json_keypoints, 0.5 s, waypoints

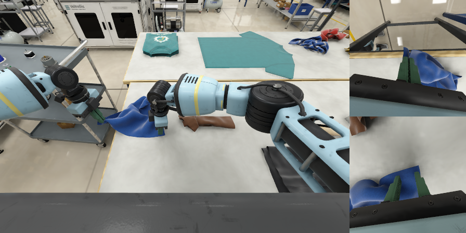R 499 68 840, -1 9 -100, -98 -18 -1, 32. L 509 313 895, -6 -20 -98, 96 -27 -1, 2. Base. Head 0 52. Camera 161 0 1360, 62 0 -79, 0 -100 0
{"right": {"points": [500.4, 56.7, 959.2, 524.6, 72.5, 839.8, 473.4, 63.3, 839.6]}, "left": {"points": [516.6, 337.2, 1012.9, 519.4, 310.5, 895.4, 498.4, 316.4, 895.6]}, "base": [0.0, 0.0, 0.000], "head": [0.000, 0.908]}

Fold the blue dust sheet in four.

{"right": {"points": [500.4, 56.6, 949.4, 524.6, 72.4, 830.1, 473.4, 63.2, 829.8]}, "left": {"points": [516.6, 337.2, 1012.8, 518.5, 310.7, 895.4, 499.2, 316.2, 895.5]}, "base": [0.0, 0.2, 0.000], "head": [-0.001, 0.907]}
